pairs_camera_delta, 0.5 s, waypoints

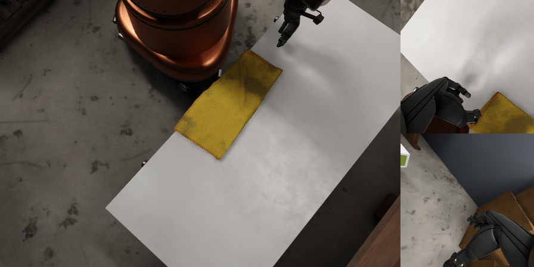R -500 -392 1137, 4 27 96, -66 73 -18, 81, tips 13 -10 103, 18 89 104, 3 90 105, -11 90 102. L 255 -283 1288, -45 79 42, -39 26 -88, 18, tips 13 -18 104, 13 -61 105, 6 -36 62, -9 -34 56. Camera 1678, -3 -27 -96

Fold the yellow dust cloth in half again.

R: position x=+0 y=+0 z=+0 rotation rx=+0.0 ry=-0.4 rz=+0.2 | L: position x=-57 y=+7 z=+17 rotation rx=+0.0 ry=+0.5 rz=+1.6 grip=+1 thumb thumb_x=+0 thumb_y=+0 thumb_z=+0 index index_x=+0 index_y=+0 index_z=+0 middle middle_x=+0 middle_y=+0 middle_z=+0 ring ring_x=+0 ring_y=+0 ring_z=-1
